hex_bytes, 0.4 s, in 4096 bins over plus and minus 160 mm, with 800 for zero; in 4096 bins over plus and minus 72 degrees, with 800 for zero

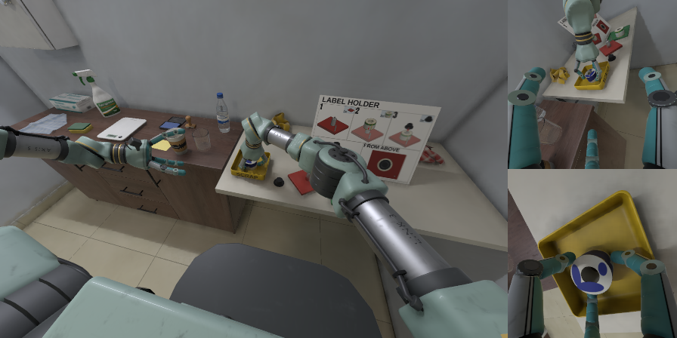R -14 516 544, -9 94 33, 32 34 -88, 61, tips 0 -37 146, 34 20 146, -34 19 146. L -249 385 434, 91 30 29, 31 -1 -95, 142, tips 0 82 147, 71 -41 147, -71 -41 147. Base. Camera 546, 0 72 69, 100 0 0

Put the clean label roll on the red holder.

7FE8037FD80080080075080079980D8448218007C582B800800800800800800800000800800800800800800800800800800800800
